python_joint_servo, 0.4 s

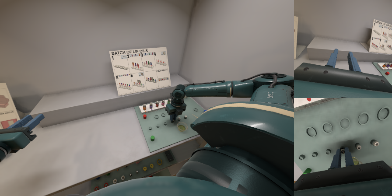R joints 71 90 -94 113 81 -69 42, 328 -442 44, 0 0 -100, -31 -95 0, 13. L joints -61 136 33 118 -36 -43 -36, 562 141 244, 86 -50 -14, -50 -86 0, 32. Torso joints 416. Base. Head -37 38. Camera 98 -53 537, 63 -48 -61, -61 -79 0
right.servo_j([1.236, 1.576, -1.639, 1.974, 1.406, -1.202, 0.740])
right.gripper.move(0.013)
left.servo_j([-1.071, 2.365, 0.582, 2.062, -0.636, -0.751, -0.632])
left.gripper.move(0.032)
torso.move(0.416)
base.move(0.000, 0.000, 0.000)
head.move(-0.654, 0.659)

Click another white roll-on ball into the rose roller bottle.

right.servo_j([1.302, 1.495, -1.540, 1.814, 1.493, -1.346, 0.638])
right.gripper.move(0.007)
head.move(-0.652, 0.659)
